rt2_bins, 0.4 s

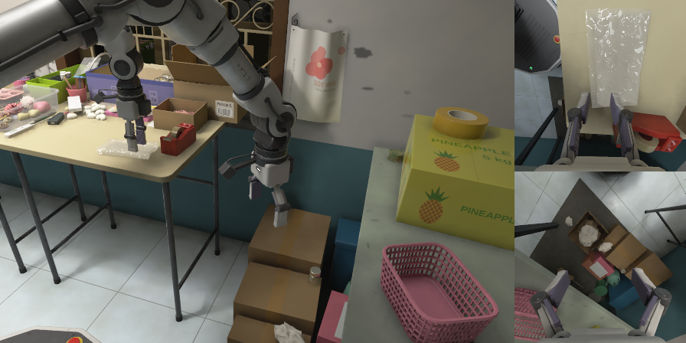R 633 -127 784, 0 0 -100, 0 100 0, 96. L 450 289 796, 0 2 -100, 66 75 1, 34. Camera 300 -670 1253, 42 75 -50, 88 -47 4

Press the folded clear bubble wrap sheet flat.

0 128 127 128 128 128 128 0 126 117 127 128 128 128 164
